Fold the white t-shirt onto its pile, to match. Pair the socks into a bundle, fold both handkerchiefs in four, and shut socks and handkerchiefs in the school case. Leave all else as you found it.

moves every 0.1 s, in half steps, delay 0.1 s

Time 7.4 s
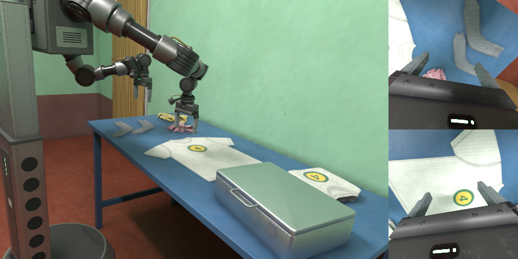C517 R496603583500600500428500570110e490519526 L433586655500600500429500570110e361555637

hold
R500484500e506486500
R500460500e518460498
R500446500e523448499
R498442501e523442501
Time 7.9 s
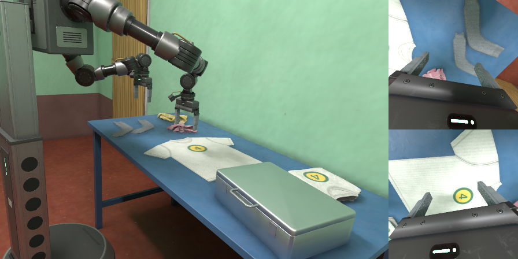C517 R497598583500600500428500569110e492515526 L433586655500600500429500570110e361555637

R498440501e521440501
R500440500e517446501
R500442500e515448499
R500442500e514444504
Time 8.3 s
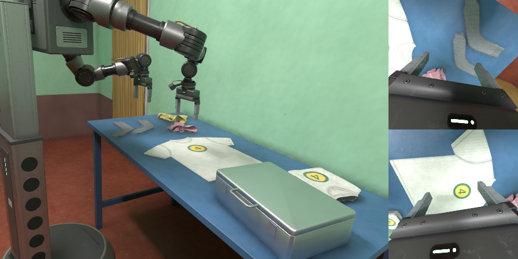C517 R496585583500600500428500570110e496503525 L433586655500600500429500570110e362555637

R500456500e510454499
Re504478501
hold
R500500500
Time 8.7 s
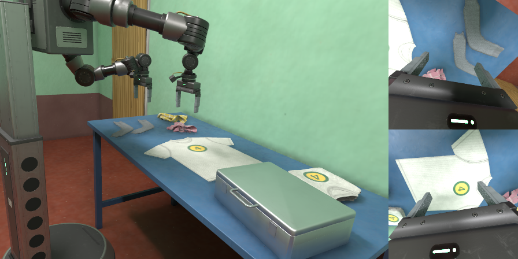C517 R496578583500600500428500570110e498494525 L433586655500600500429500570110e362555637

hold
B500500498
B500500491
B500500482
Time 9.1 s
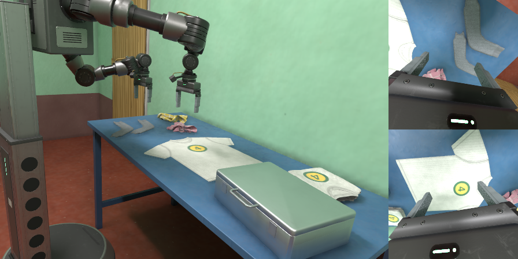C517 R497578582500600500428500570110e498494525 L433586655500600500429500570110e362555637

B500500473
R501500496 B500500465
B500500457
L501498497 B500500450
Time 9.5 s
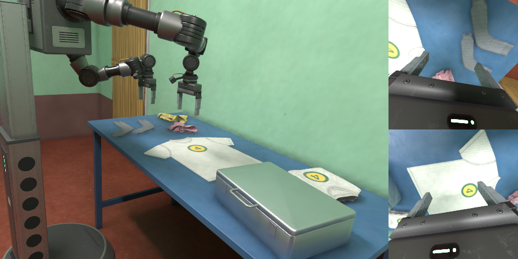C517 R498578569500600500435500576110e495494514 L441586647500600500435500576110e367555636

R499500498 B500500443
L499500498 B500500437
L499500498 B500500431
B500500427
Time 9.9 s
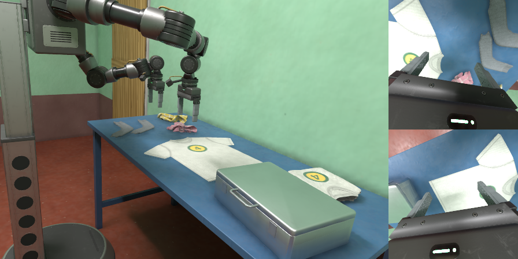C517 R497578537500600500452500588110e481494482 L457586626500600500452500588110e384555629

B500500424
R497498499 B500500420
B500500418
B500500416
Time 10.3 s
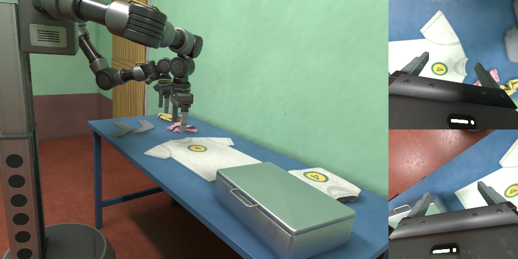C517 R487578502500600500474500597110e459494452 L470586597500600500474500597110e399555618

B500500418
B500500419
B500500421
B500500423
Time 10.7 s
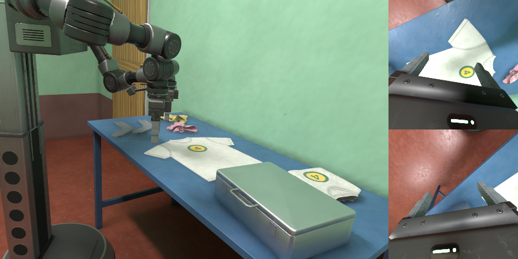C517 R471578473500600500495500600110e437494433 L475586569500600500496500600110e409555607

B500500427
B500500432
R501500502 B500500437
B500500443
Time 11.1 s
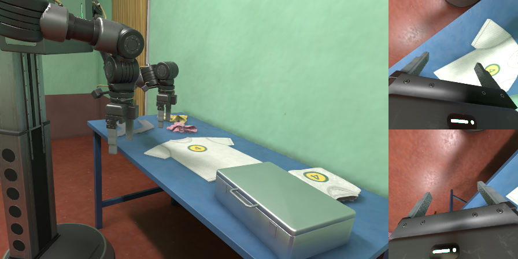C517 R450578448500600500517500599110e407494416 L474586542500600500517500598110e418555592

B500500449
B500500458
L501500502 B500500466
B500500473
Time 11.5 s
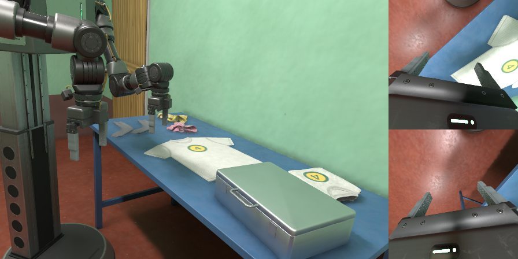C517 R433578434500600500531500595110e384494408 L470586523500600500531500595110e423555581

R503500503 L501500504 B500500482
B500500491
L501500504 B503500498
B509500500
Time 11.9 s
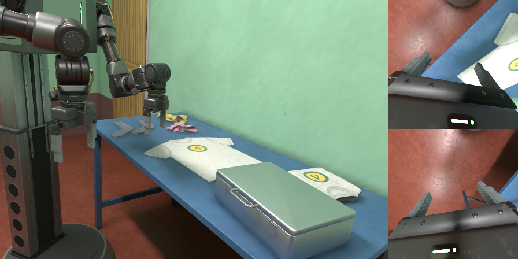C517 R427578430500600500535500594110e375494406 L469586518500600500536500593110e424555576

R503500501 B519500501
B529500500
B537500500
B545500500
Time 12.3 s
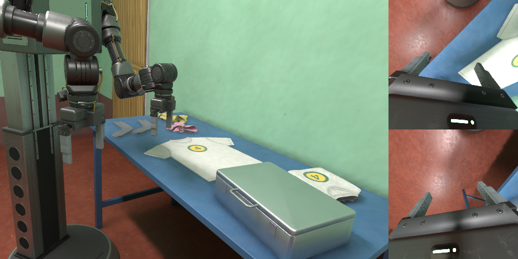C517 R436578428500600500535500594110e382494404 L477586515500600500536500593110e431555574

B552500500
B559500500
B562500500
B567500500
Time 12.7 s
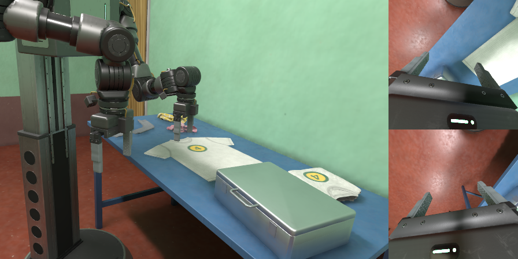C517 R458578419500600500535500594110e403494396 L499586507500600500536500593110e451555566

B568500500
B569500500
B569500500
B567500500
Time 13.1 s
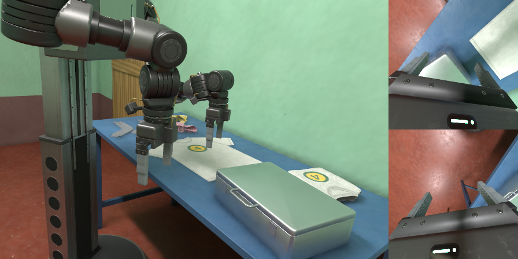C517 R486578408500600500535500594110e430494385 L527586496500600500536500593110e479555555

B563500500
B558500500
B552500500
B546500500
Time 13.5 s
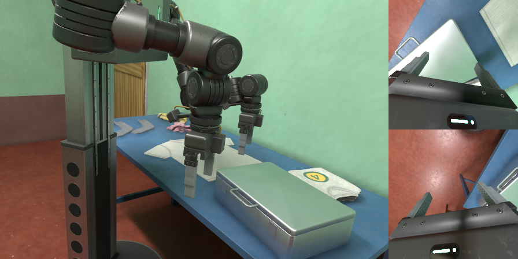C517 R511578399500600500535500594110e456494376 L552586486500600500536500593110e504555546

B538500500
B529500500
B520500500
B510500500
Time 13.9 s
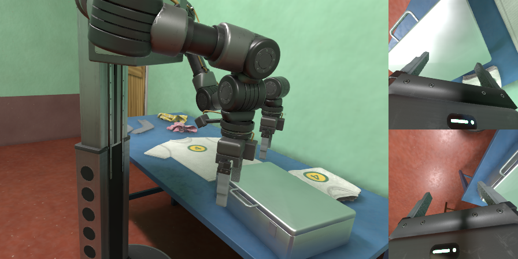C517 R525579393500600500535500594110e472494370 L567586481500600500536500593110e520555539

B502500502
B499500509
B499500519
B500500529
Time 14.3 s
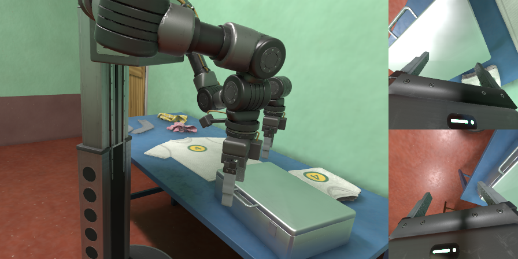C517 R528578394500600500534500594110e476494369 L568586482500600500534500594110e522555539

R507502502 B500500539
R507500502 L505502503 B500500547
R503498503 L501500504 B500500554
B500500560
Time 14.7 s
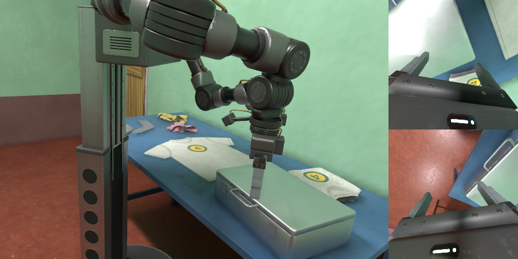C517 R544578406500600500522500598110e492494373 L572586498500600500522500597110e520555548

B500500567
R501500502 L499500503 B500500573
B500500577
B500500580
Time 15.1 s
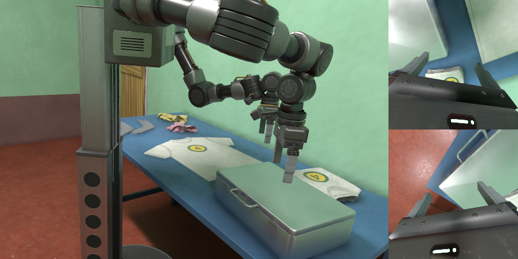C517 R565578429500600500501500600110e521494386 L574586525500600500502500600110e513555562

B500500581
B500500581
B500500580
B500500580
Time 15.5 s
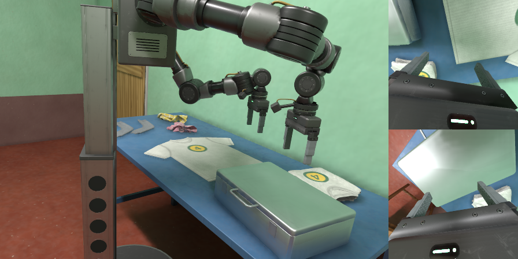C517 R584578461500600500477500597110e551494408 L570586556500600500478500597110e502555578

B500500577
B500500573
B500500567
B500500562
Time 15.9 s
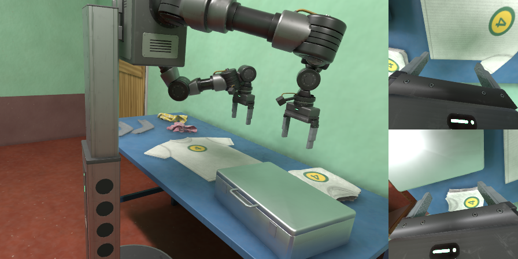C517 R595578494500600500456500590110e575494436 L559586584500600500456500590110e487555589

B500500555
B500500546
R499500496 B500500538
L501500497 B500500530
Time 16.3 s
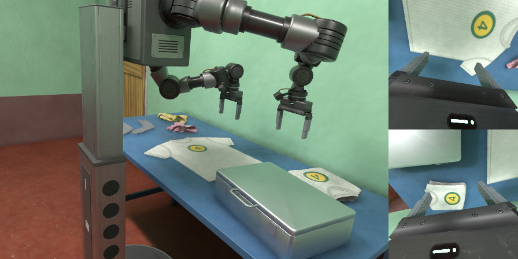C517 R597578518500600500442500582110e587494459 L547586601500600500443500582110e475555595

B500500521
B500500511
R501500497 L501498497
hold
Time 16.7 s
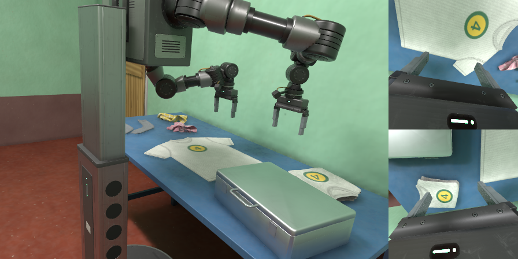C517 R597578526500600500438500578110e591494468 L543586606500600500438500579110e470555597

hold
hold
R498498501
hold
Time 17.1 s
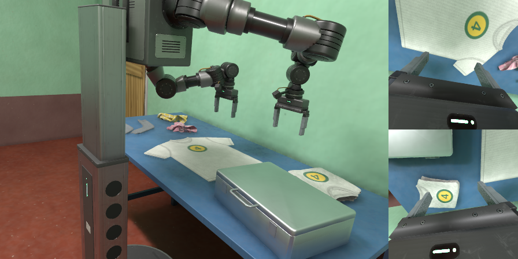C517 R597578525500600500438500578110e591494468 L543586606500600500438500579110e470555597

hold
L500500500
hold
hold
hold
